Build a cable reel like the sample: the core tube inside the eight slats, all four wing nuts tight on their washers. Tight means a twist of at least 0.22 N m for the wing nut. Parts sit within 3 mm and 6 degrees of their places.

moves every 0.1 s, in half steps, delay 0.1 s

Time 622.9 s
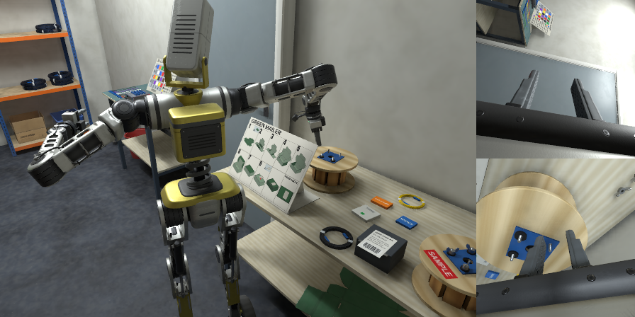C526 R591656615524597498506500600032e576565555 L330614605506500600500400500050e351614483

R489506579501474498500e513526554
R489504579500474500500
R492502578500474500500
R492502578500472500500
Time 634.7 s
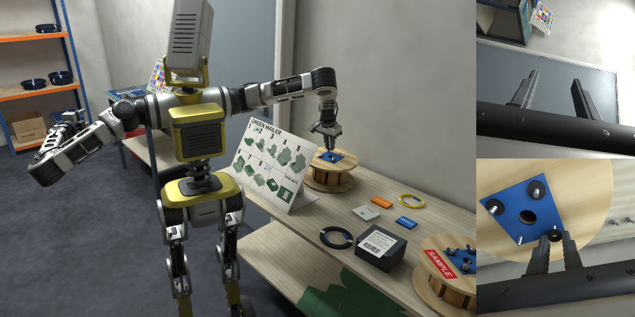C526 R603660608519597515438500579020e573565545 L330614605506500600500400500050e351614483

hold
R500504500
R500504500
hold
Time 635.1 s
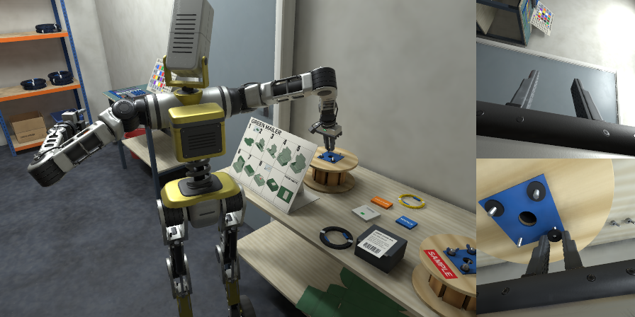C526 R603661608519597515438500579020e573566545 L330614605506500600500400500050e351614483

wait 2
R500502500
R500506500
R500508500
R501510498
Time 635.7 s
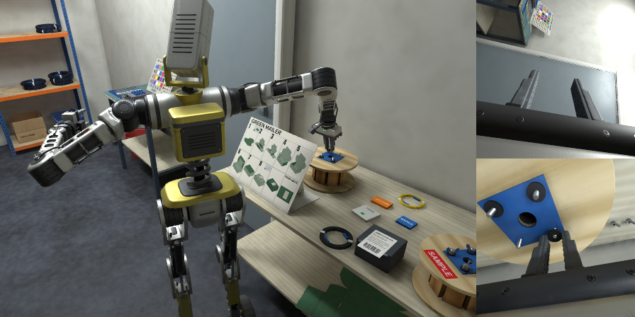C526 R603662608519597515438500579020e573566545 L330614605506500600500400500050e351614483

R501512498
R500512500
R500508500
R500504500
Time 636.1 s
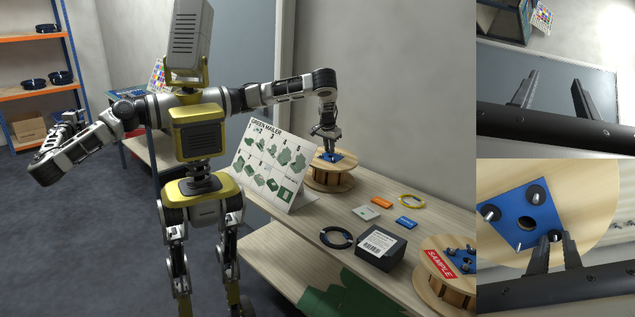C526 R603664608519597515438500579020e574567546 L330614605506500600500400500050e351614483

hold
hold
R500502500500500500514
R500502500500500500512
hold
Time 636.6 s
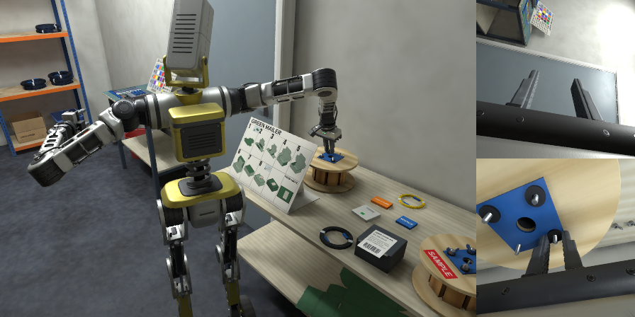C526 R603665608519597515438500579023e574567546 L330614605506500600500400500050e351614483

hold
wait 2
R500496500
R502488501
R500476507
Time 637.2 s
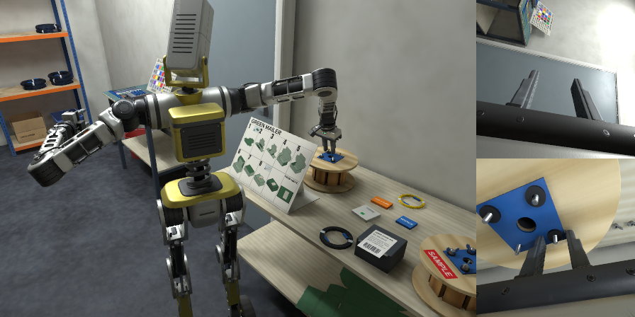C526 R603664608519597515438500579032e574567546 L330614605506500600500400500050e351614483

R496470517
R495472530
R494476546e507506519
R493484562
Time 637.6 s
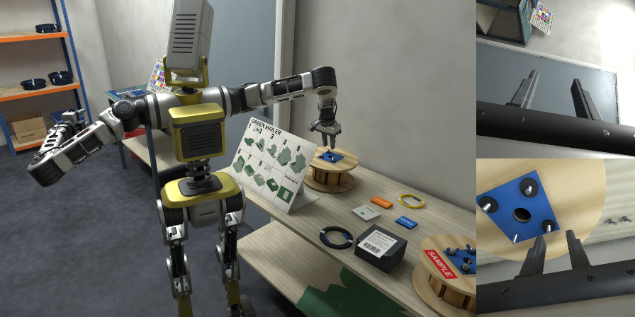C526 R603659612519597515438500579032e574565547 L330614605506500600500400500050e351614483

R490492574
R491500577
R492504578
R492506578
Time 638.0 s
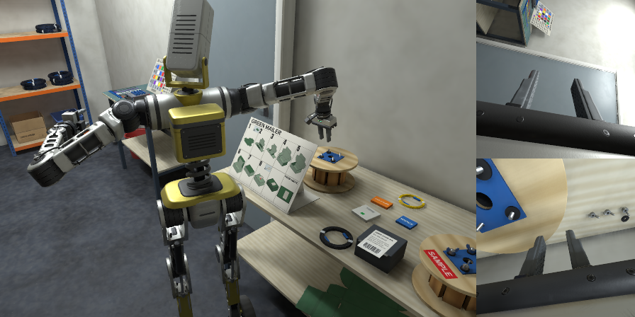C526 R601657626519597515438500579032e577568557 L330614605506500600500400500050e351614483

R491508577
R489508579
R489510579
R489510579
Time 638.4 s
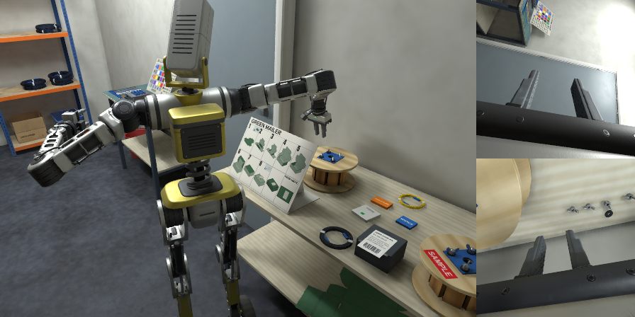C526 R599658643519597515438500579032e579574571 L330614605506500600500400500050e351614483

R489510579
R489512579
R489516576
R490524570
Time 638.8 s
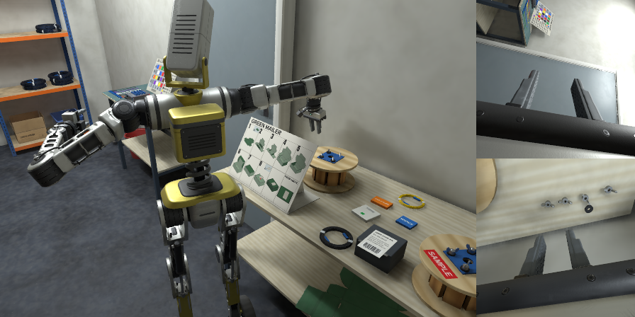C526 R597661660519597515438500579032e579581585 L330614605506500600500400500050e351614483

R491536566
R493546562
R495552556
R497556546
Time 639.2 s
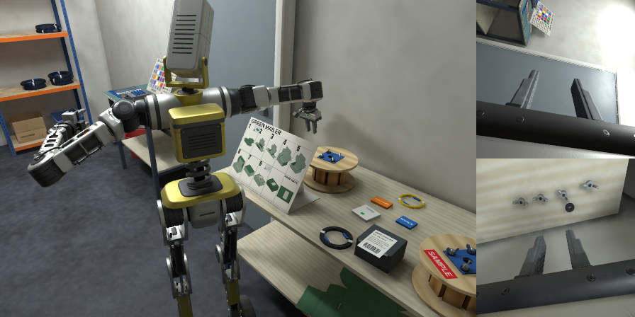C526 R595668675519597514438500579032e574590600 L330614605506500600500400500050e351614483

R497556534
R499556523
R500552514
R500546507e480520523
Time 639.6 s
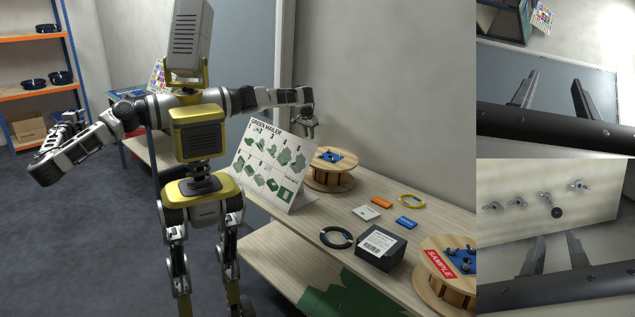C526 R595680683519597515438500579032e568599610 L330614605506500600500400500050e351614483

R500540504
R498528503
R497518501
R499508502
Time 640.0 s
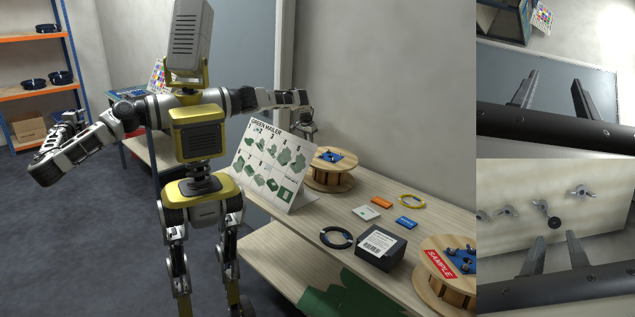C526 R594689684519597515438500579032e564603614 L330614605506500600500400500050e351614483

hold
hold
hold
R501502498
R501506498
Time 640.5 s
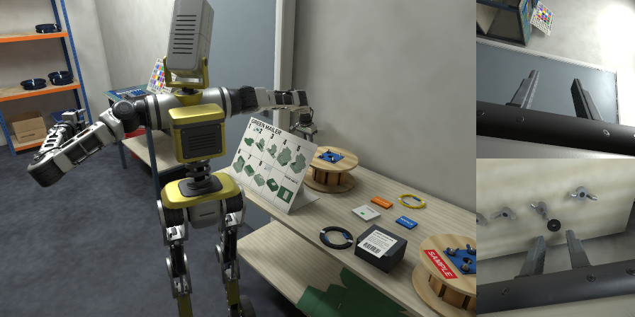C526 R594690684519597515438500579032e564604614 L330614605506500600500400500050e351614483

R500514500
R497518501500500500503
R497520501
R500518500
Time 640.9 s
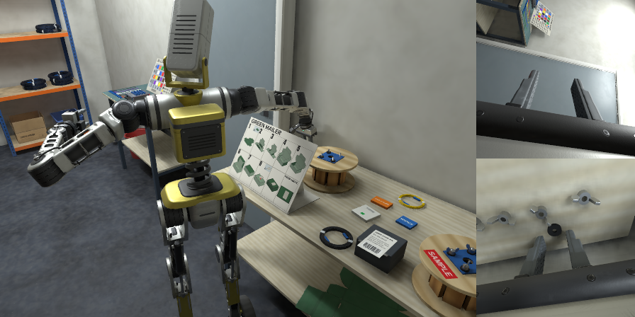C526 R594693684519597515438500579035e563606615 L330614605506500600500400500050e351614483

R497514501500500500495
R498510499
R500506500
hold
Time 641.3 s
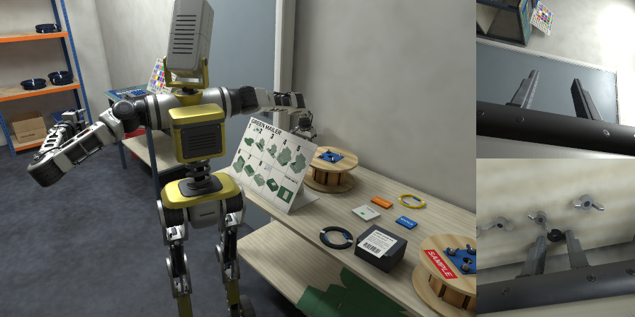C526 R594695684519597515438500579030e561608616 L330614605506500600500400500050e351614483

hold
R500502500500500500470
hold
hold
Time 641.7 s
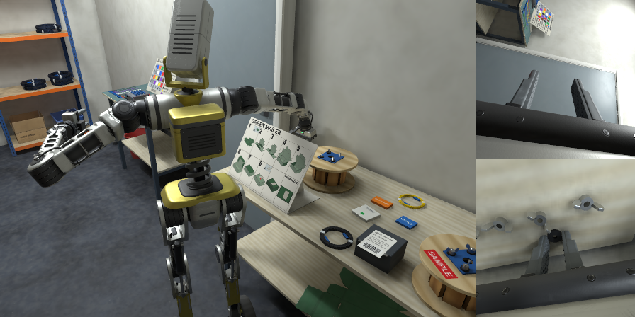C526 R594696684519597515438500579021e561608616 L330614605506500600500400500050e351614483

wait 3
R500498500
R501492498
R501484498
R501474498
R500464500
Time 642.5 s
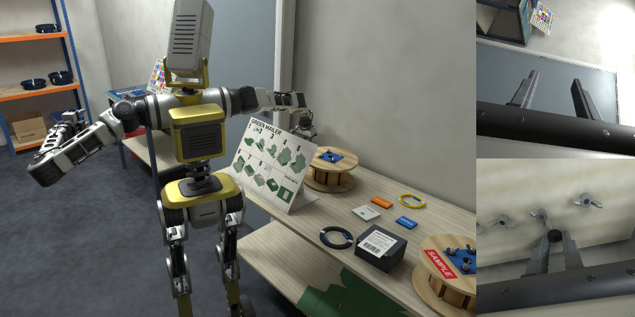C526 R594693683519597515438500579021e562607615 L330614605506500600500400500050e351614483

R501454498
R500444496
R502440489
R503442481
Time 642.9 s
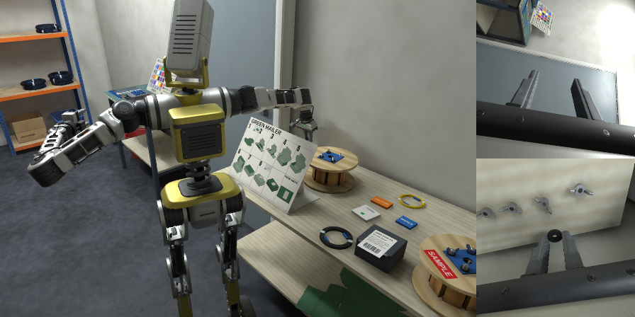C526 R594683683519597515438500579021e566601612 L330614605506500600500400500050e351614483

R505444470
R508448458
R511452450
R512456448
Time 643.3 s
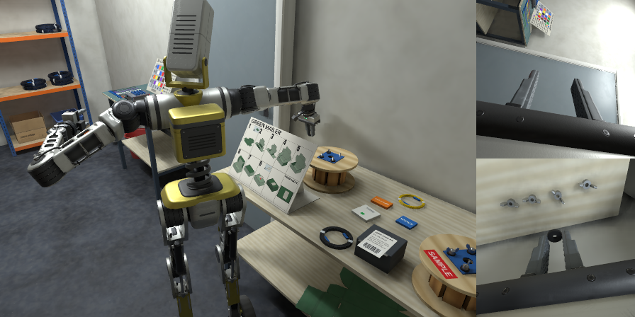C526 R596671675519597515438500579021e573593602 L330614605506500600500400500050e351614483

R515458448
R515460448
R514466445
R513476439
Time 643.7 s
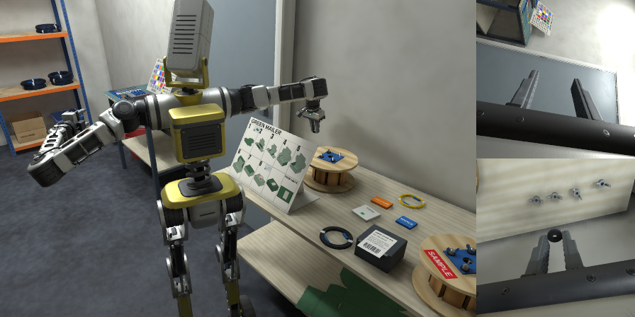C526 R598662664519597515438500579021e578585590 L330614605506500600500400500050e351614483

R515484436
R513492435
R512496434e504476443
R513496435
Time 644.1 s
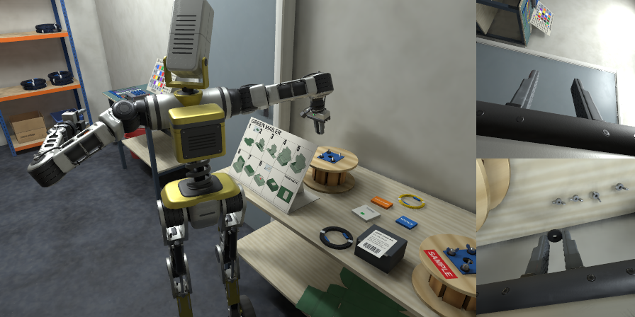C526 R601659650519597515438500579021e579577578 L330614605506500600500400500050e351614483

R515494436
R516496432
R517496430
R518496431
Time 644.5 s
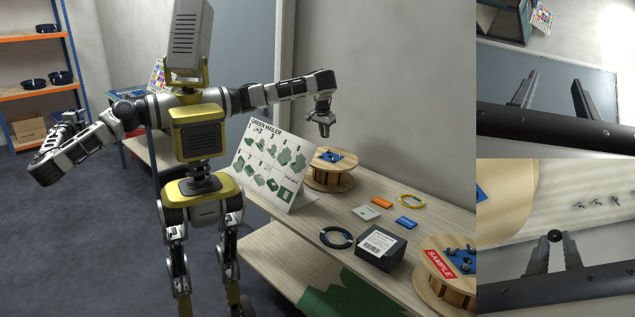C526 R604658636519597515438500579021e579572567 L330614605506500600500400500050e351614483

R519494434
R519492434
R517494433
R517496433
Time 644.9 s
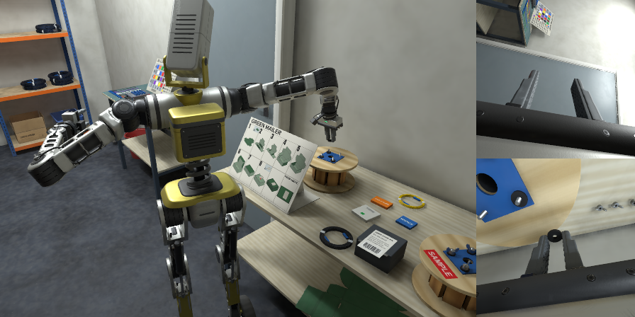C526 R608656621519597515438500579021e577568555 L330614605506500600500400500050e351614483

R516498434e483496449
R513500439
R511502445
R510502454
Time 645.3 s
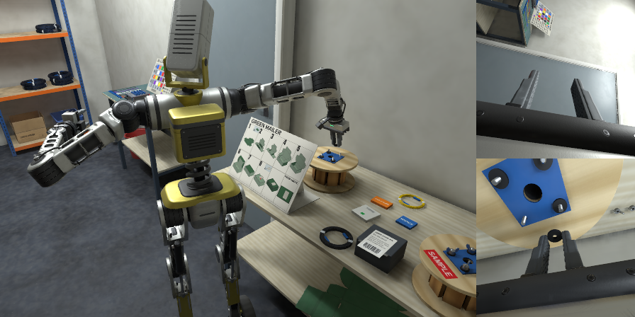C526 R611656608519597515438500579021e573566545 L330614605506500600500400500050e351614483

R511506462
R509508468
R507510474
R505508482
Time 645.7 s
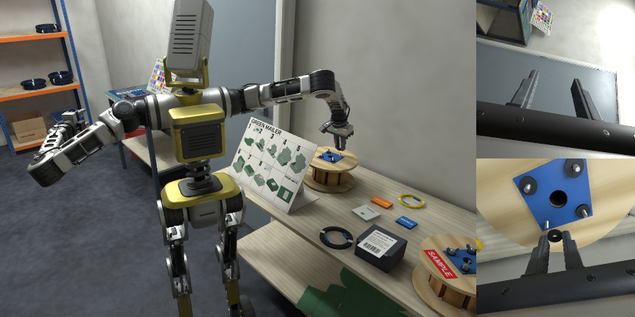C526 R613658600519597515438500579021e571566539 L330614605506500600500400500050e351614483

R503508488
R502508494
hold
R500502500
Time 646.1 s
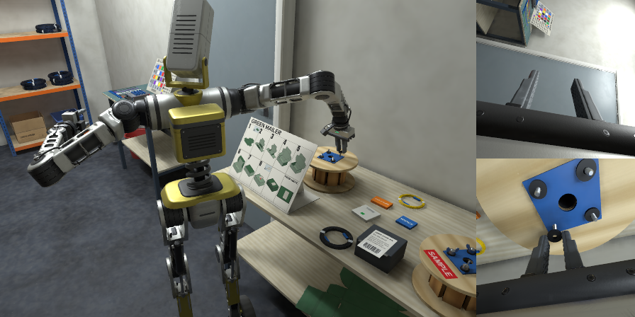C526 R614659597519597515438500579021e570567538 L330614605506500600500400500050e351614483

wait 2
R499502502
hold
R499504502
hold
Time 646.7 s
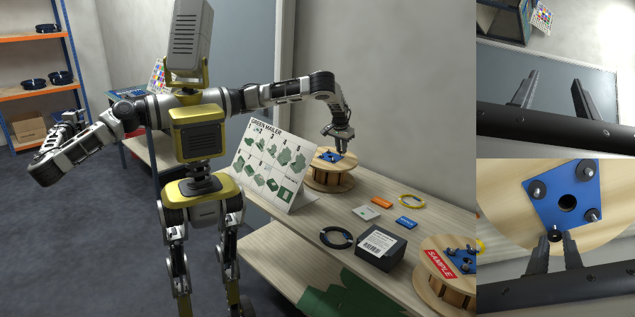C526 R614660598519597515438500579021e571567538 L330614605506500600500400500050e351614483

R500502500
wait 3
R499502497
hold
R500502500
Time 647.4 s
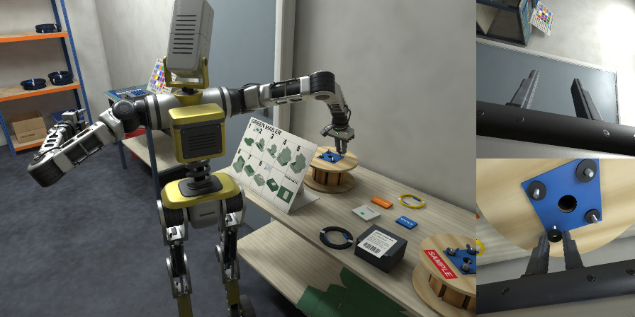C526 R614660598519597515438500579021e571567538 L330614605506500600500400500050e351614483

R500504500
R500504500
R500504500
R500504500
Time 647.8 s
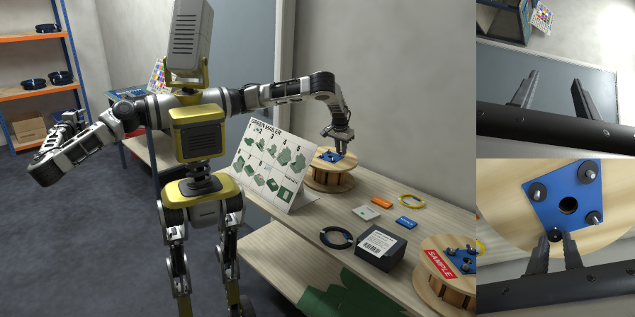C526 R614661597519597515438500579021e571568538 L330614605506500600500400500050e351614483

hold
R500502500
hold
hold
hold
